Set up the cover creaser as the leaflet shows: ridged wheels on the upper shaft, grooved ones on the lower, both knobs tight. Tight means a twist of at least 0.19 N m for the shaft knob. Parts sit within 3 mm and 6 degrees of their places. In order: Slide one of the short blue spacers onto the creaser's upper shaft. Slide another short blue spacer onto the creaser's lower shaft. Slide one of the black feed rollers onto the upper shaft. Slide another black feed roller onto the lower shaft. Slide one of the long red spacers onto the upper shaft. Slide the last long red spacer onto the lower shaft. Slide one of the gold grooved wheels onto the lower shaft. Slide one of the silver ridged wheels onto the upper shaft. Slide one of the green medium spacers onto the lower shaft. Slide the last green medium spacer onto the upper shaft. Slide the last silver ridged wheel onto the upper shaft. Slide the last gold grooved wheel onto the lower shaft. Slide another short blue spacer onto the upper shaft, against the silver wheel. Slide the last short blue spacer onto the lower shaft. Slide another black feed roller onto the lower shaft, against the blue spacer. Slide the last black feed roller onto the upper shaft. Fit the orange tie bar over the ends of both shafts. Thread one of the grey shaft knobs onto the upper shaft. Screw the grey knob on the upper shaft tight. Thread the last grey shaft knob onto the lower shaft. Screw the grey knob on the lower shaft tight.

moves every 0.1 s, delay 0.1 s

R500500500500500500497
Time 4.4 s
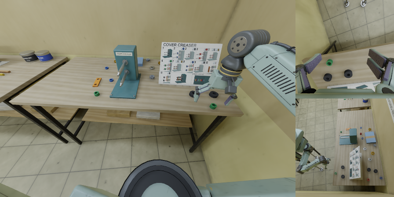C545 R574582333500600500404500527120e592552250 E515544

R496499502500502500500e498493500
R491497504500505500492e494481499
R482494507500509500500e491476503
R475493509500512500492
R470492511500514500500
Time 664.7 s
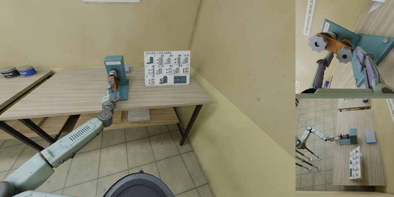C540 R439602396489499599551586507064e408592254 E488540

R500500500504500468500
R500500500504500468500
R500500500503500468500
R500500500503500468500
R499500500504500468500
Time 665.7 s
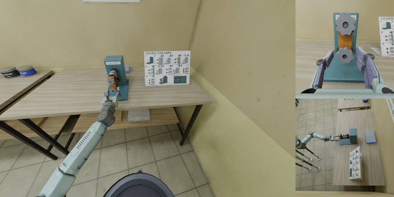C540 R439602396487500599598487512064e418622251 E488540

R500499500504500468500
R501500500504500468500
R501500500504500468500
R500500500504500468500
R500500500503500468500
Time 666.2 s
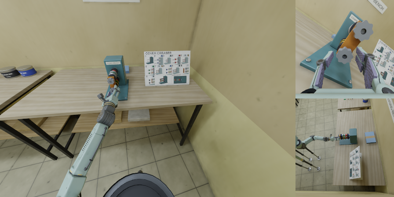C540 R439602396488500599576435510064e427635253 E488540

R500501500503500472500
R500500500502500484500
hold
hold
hold
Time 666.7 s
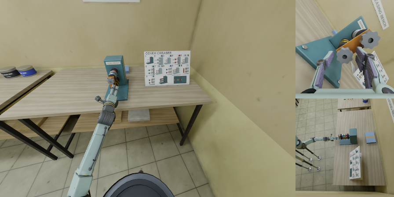C540 R439602396488501599556418507064e431640254 E488540

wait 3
R500500500500500500460
R500500500500500500460
R500500500500500500460
R500500500500500500460
R500500500500500500460
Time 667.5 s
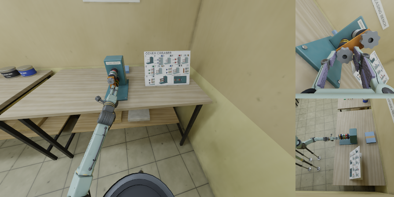C540 R439602396488501599556418507043e431640254 E488540

R500500500500500500490
R500500500500500500490
R500500500500500500490
hold
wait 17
R500500500499500507500
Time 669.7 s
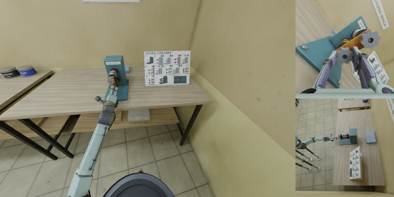C540 R439602396488501599556418507042e431640254 E488540

R500500500497500522500
R501500500496500535500
R501500500495500541500
R501500500495500543500
R500500500495500541500
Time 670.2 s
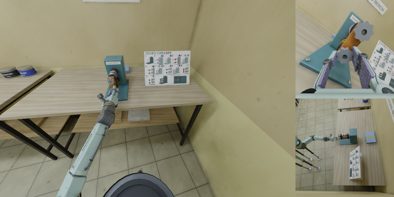C540 R439602396488500599588455511042e421627252 E488540

R500500500495500541500
R500500500495500541500
R500500500495500540500
R500500500495500540500
R500500500495500538500
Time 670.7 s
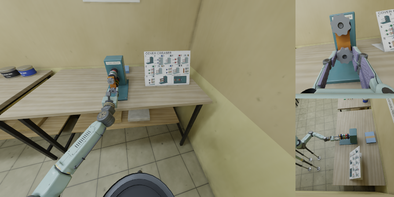C540 R439602396488499599596526512042e412608251 E488540

R500500500495500538500
R500500500495500538500
R500500500495500537500
R500500500495500537500
R500500500495500536500
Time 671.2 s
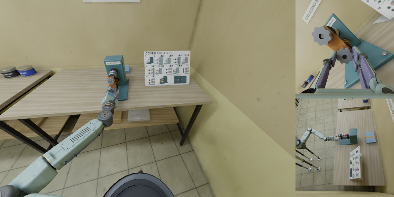C540 R439602396489499599557582507042e408587254 E488540

R500500500495500536500
R500500500495500536500
R500500500495500536500
R500500500495500536500
R500500500495500538500
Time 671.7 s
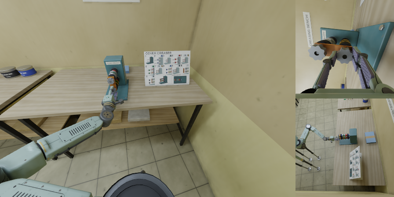C540 R439602396490499599489599500042e409566261 E488540

R500500500495500539500
R499500500495500537500
R499500500497500524500
hold
hold
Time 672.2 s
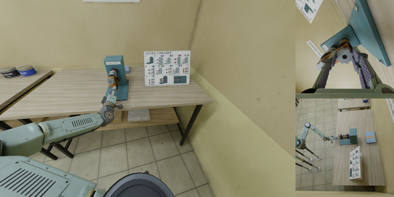C540 R439602396490500600443582495042e413552267 E488540

R500500500500500500522
hold
hold
hold
hold
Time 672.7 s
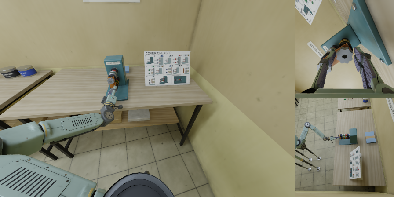C540 R439602396490500600443582495062e413552267 E488540

hold
hold
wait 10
R500500500501500493500
R500499500502500481500
R499500500503500471500
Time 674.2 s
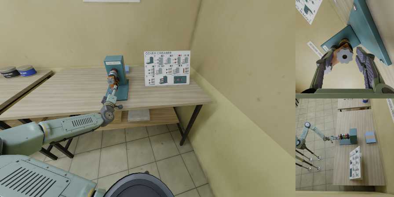C540 R439602396490499600449586495064e412555266 E488540

R499500500504500468500
R500500500504500467500
R500500500504500468500
R500500499504500468500
R500500500504500468500
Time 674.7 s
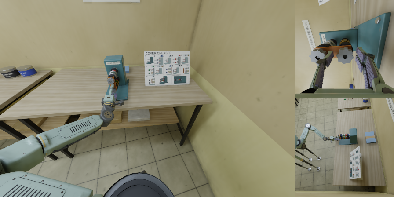C540 R439602396489499599503600501064e408571259 E488540

R501500500504500468500
R500500500504500468500
R500500500504500468500
R499499500504500468500
R500500500504500467500
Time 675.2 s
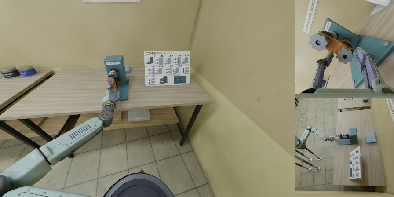C540 R439602396488499599562578508064e408588255 E488540

R500501500504500468500
R500501500504500468500
R499500500504500468500
R500500500503500468500
R501500500503500468500
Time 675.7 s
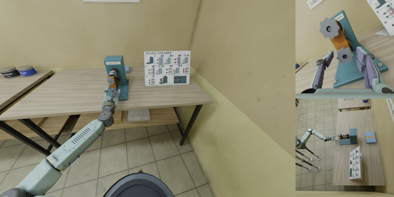C540 R439602396487499599592536512064e411604252 E488540

R501500500504500468500
R500501500504500468500
R499500500504499468500
R499500499504499468500
R501501500504500467500
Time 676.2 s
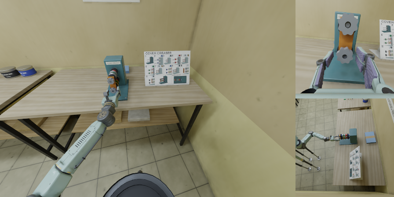C540 R439602396487500599597479513064e417619252 E488540

R500500500504500468500
R500500500504500469500
R500500500504500469500
R500500500504500468500
R500500500503500475500
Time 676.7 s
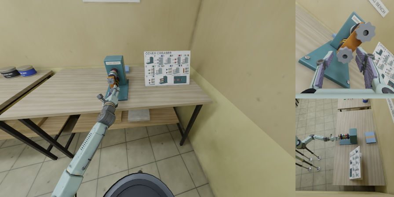C540 R439602396487501599570429510064e425632253 E488540

R500500500501500487500
R501500500
hold
hold
hold
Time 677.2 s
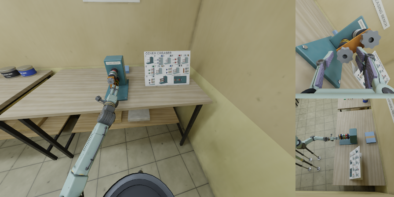C540 R439602396487501599557418508064e426634254 E488540

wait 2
R500500500500500500460
R500500500500500500460
R500500500500500500460
R500500500500500500460
R500500500500500500460
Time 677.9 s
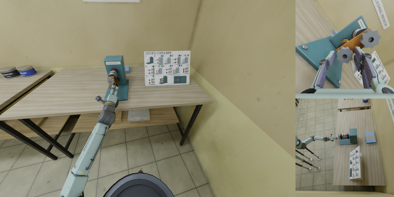C540 R439602396487501599557418508047e426634254 E488540

R499500500500500500460
R499500500500500500490
R500500500500500500490
R500500500500500500490
hold
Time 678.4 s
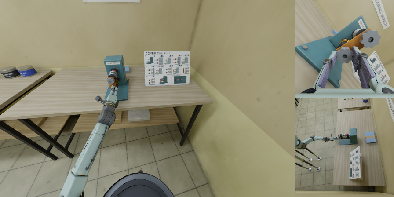C540 R439602396487501599556418508042e426634254 E488540

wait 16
R499500500499500509500
R499500500497500525500
R499500500496500537500
R500500500496500541500
R500500500495500541500
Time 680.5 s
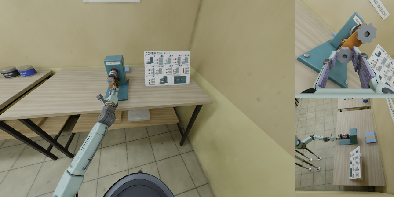C540 R439602396487500599583445511042e420624252 E488540

R500500500495500541500
R499500500495500541500
R499500500495500540500
R500500500495500539500
R500500500495500539500
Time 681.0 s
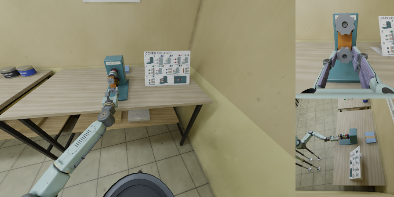C540 R439602396487499599598514513042e411606252 E488540

R500500500495500538500
R500500500495500538500
R500500500495500538500
R500500500495500538500
R500500500495500537500
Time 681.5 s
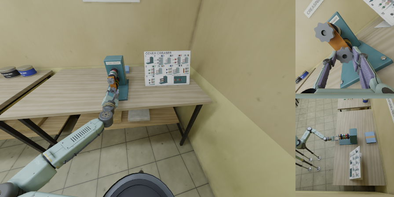C540 R439602396488498599562578509042e408585255 E488540

R500500500495500536500
R500500500495500536500
R500500500495500537500
R500500499495500537500
R500500499495500538500
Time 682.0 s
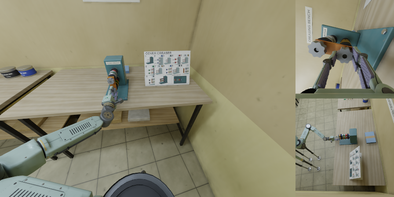C540 R439602396490498599506600503042e409564262 E488540

R500500499495500539500
R500500500495500540500
R500500500495499534500
R500500500497499521500
hold
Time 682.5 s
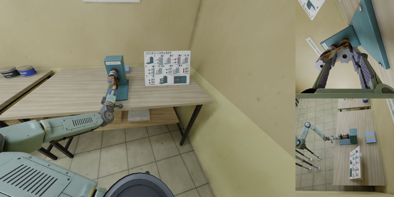C540 R439602396491499600445583496042e416547270 E488540

hold
R500500500500500500522
hold
hold
hold
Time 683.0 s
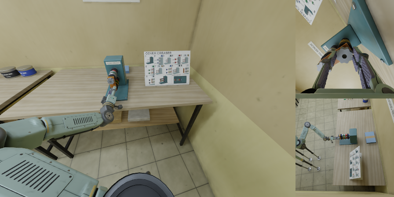C540 R439602396491499600442582496052e416547270 E488540

hold
hold
hold
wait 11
R500500500500499500500
R500500500499499500500
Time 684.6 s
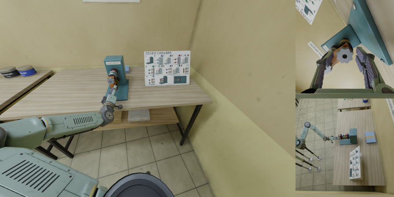C540 R439602396490499599443582495064e416547270 E488540

R500500500499499500500
hold
R500500500500499500500
hold
hold
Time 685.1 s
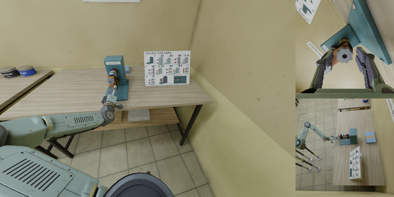C540 R439602396489500599443582494064e416546270 E488540

hold
R499500500500500493500
R499500500502500481500
R500500500503500471500
R500500500504500467500
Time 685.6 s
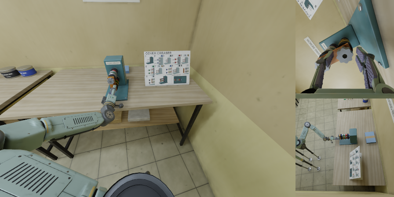C540 R439602396488500599463593495064e414551267 E488540

R500500500504500468500
R500500500504500468500
R500500500504500468500
R500500499504500468500
R500501499504500467500
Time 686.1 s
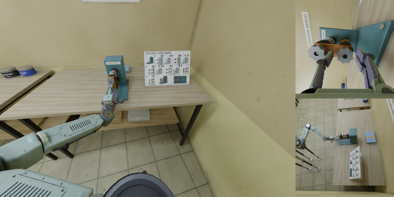C540 R439602396488500599520598502064e409567260 E488540

R500500500504500468500
R500500500504500469500
R500500500504500468500
R501501500504500467500
R500500500504500468500
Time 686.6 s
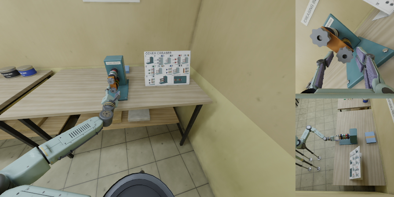C540 R439602396488500599574567509064e408584255 E488540

R500500500504500468500
R500500500504500468500
R500500500504500468500
R500500500504500468500
R500500500504500468500
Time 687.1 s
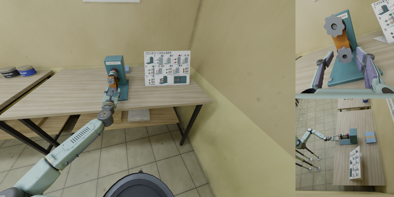C540 R439602396488500599597520511064e410601252 E488540

R500500500504500468500
R500500500504500469500
R500500500504500468500
R500501500503500468500
R500500500503500468500
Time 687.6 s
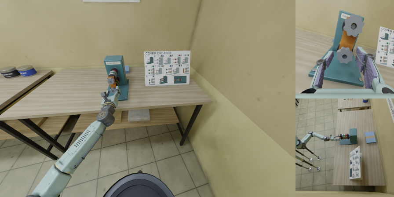C540 R439602396488501599592463511064e415616251 E488540

R500500500504500469500
R500500500504500469500
R499500500504500468500
R500500500503500474500
hold
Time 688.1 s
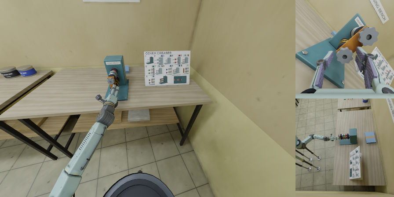C540 R439602396489500599560420507064e423629252 E488540

R500500500501500497500
R500500500
R500500500500499500500
hold
R501500500
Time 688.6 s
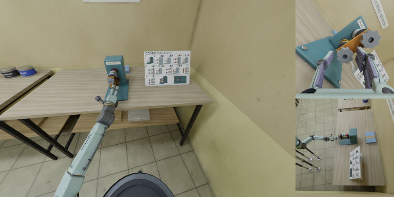C540 R439602396488500599557418507064e424631253 E488540

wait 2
R500500500500500500460
R500500500500500500460
R500500500500500500460
R500500500500500500460
R500500500500500500460
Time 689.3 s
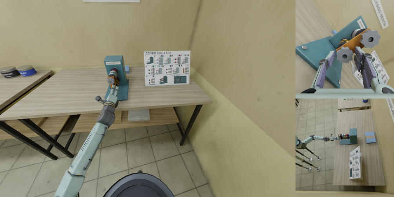C540 R439602396488500599557418507044e424631253 E488540

R500500500500500500460
R500500500500501500490
R500500500500501500490
R500500500500500500490
hold
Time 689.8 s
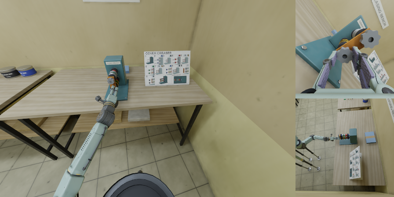C540 R439602396488500599557418507042e423630253 E488540

hold
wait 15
R500500500499500509500
R500500500497500524500
R500500500496500536500
R500500500495500541500
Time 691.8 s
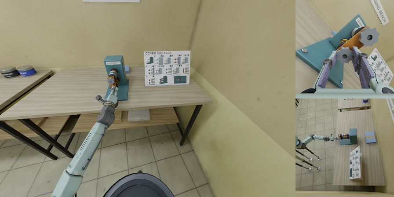C540 R439602396488500599573433509042e419624252 E488540

R500500500495500540500
R500500500495500539500
R500500500495500540500
R500500500495500538500
R500500500495500538500
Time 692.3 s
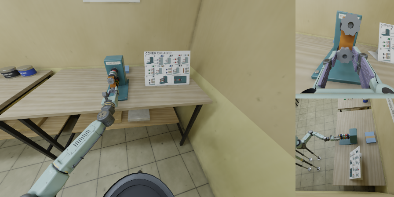C540 R439602396488500599599499512042e411604252 E488540

R500500500495500537500
R500500500495500537500
R500500500495500537500
R500500500495500536500
R500500500495500537500
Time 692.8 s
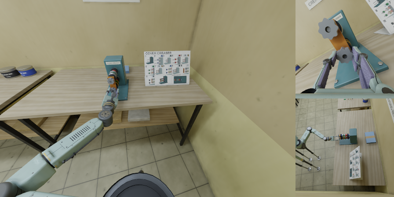C540 R439602396489500599575566509042e408584255 E488540

R500500500495500536500
R500500500495500536500
R500500500495500536500
R500500500495500538500
R500500499495500539500
